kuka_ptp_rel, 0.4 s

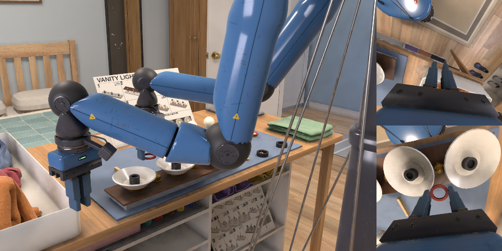R joints -37 26 73 0 -99 49, 487 89 907, -1 -1 -100, 21 98 -1, 44. L joints 35 2 111 0 -113 -35, 370 420 932, 0 0 -100, 0 100 0, 14. Torso joints 758. Base. Camera -226 811 1319, 58 -75 -31, -79 -61 0

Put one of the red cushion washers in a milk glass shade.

R: PTP_REL {A1 -5.65, A2 8.84, A3 -14.70, A4 0.04, A5 5.89, A6 5.65}
R: GRIP(34.4)
L: PTP_REL {A1 -0.07, A2 -0.03, A3 0.08, A4 -0.02, A5 -0.03, A6 0.06}
